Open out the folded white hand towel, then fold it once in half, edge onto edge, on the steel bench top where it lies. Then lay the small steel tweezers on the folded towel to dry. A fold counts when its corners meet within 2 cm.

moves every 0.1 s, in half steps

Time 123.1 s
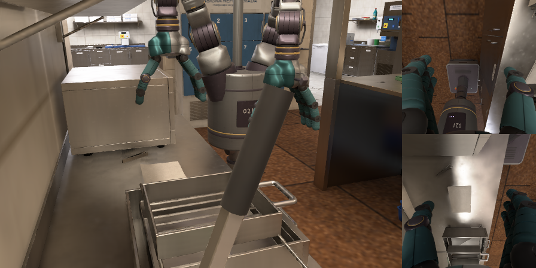C518 R471562555500600501596500527202t500381732i537616735m500616735r463616735e466404641 L573585534500600500404500472202t500620732i537383734m500383734r463383734e595426618

R502496504 L502496504
Ri500504499r500504499
Ri500517493r500517493
R500496502i500528487r500528487 L500498502
Ri500537478r500537478
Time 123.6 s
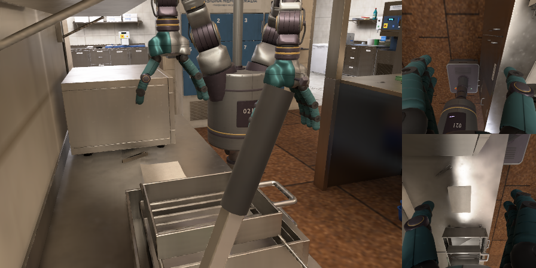C518 R471561555500600501596499527202t500381732i537632729m500616735r463632729e466404641 L573585534500600500404500472202t500620732i537383734m500383734r463383734e595426618

Ri500527482r500527482
Ri500519485r500519485
Ri500510492r500510492
R502496504i500506495r500506495 L502496504
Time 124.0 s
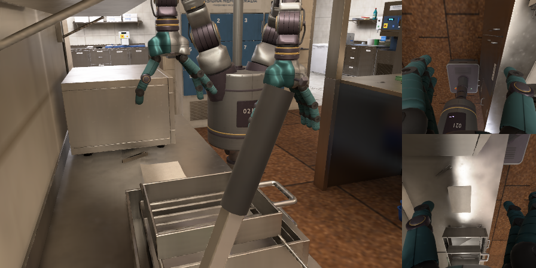C518 R471561554501600501596499527202t500380732i537662708m500616735r463662708e466404641 L573585534500600500404500472202t500620732i537383734m500383734r463383734e595426618

hold
Li500497499r500497499
Ri500503497r500503497 Li500483493r500483493
Li500472487r500472487
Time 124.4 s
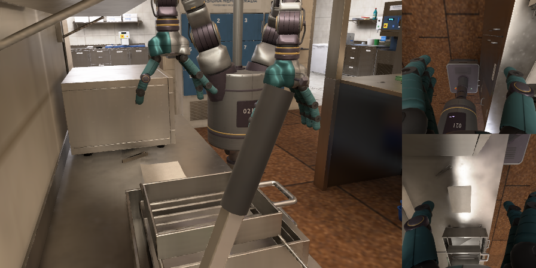C518 R471562555500600501596499527202t500381732i537661710m500616735r463661710e466404641 L573585534500600500404500472202t500620732i537378733m500383734r463378733e595426618

Li500463478r500463478
hold
Li500480485r500480485
hold
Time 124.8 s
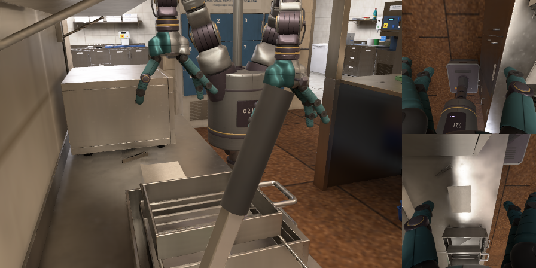C518 R471561555500600501596499527202t500381732i537662709m500616735r463662709e466404641 L573585534500600500404500472202t500620732i537341711m500383734r463341711e595426618

hold
R502500502500498500500i500503497r500503497 L499496504t500499500i500499499m500501500r500499499
R501516496500490500500t500506500m500494500 L491496507496504502500t500494500m500506500
R501534492500480500500t500512500m500489500 L481496512492506503500t500488500m500512500
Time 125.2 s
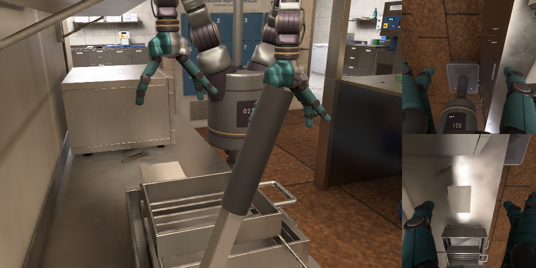C518 R471563554500600501595499530202t500382732i537661710m500615735r463661710e466404639 L572585535499600500404499473202t500618732i537337708m500385735r463337708e595426618

R500546488498476500500t500511500i500503497m500489500r500503497 L475496513490506503500t500489500m500512500
R500546488498474500500t500509499m500489499 L474494515490508503500t500490500m500511500
R500546488498474500500t500507499m500489499 L474494515490508503500t500493500m500511500
R502546488498474500500t500506500m500489500 L474494515490508503500t500494500m500511500
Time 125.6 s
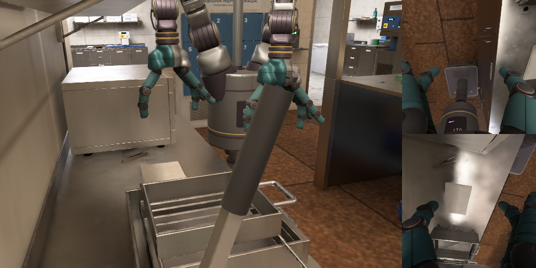C518 R470574551501600501588499548175t500395732i537660711m500599734r463660711e465408630 L566585537497600492402495479175t500604733i537338709m500401735r463338709e594422622

R502546488496476501500t500507500m500488500 L474494515490506503500t500494499m500511499
R500544488496476501500t500507500m500487500 L476494515490506503500t500493499m500511500
R501544490498476500500t500508500m500488500 L476496515490508503500t500492499m500512500
R500546488498474500500t500508500m500488500 L474496515490508503500t500492500m500513500
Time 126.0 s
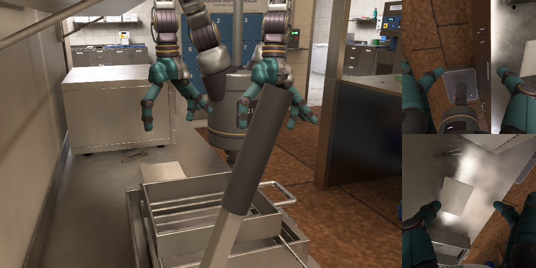C518 R470584548501600501577499564152t500403732i537660711m500584734r463660711e464413620 L560584539494599485402492484153t500596732i537338709m500415735r463338709e593419626

R500546488496474501500t500508500m500487500 L474496515492508503500t500491500m500512500
R501544490496476501500t500509500m500488500 L474494515493508505500t500491500m500512500
R501540492496480501500t500510500m500488500 L474494515491508505500t500491500m500512500
R501536494496484502500t500510499m500488500 L476496517490508503500t500490500m500512500
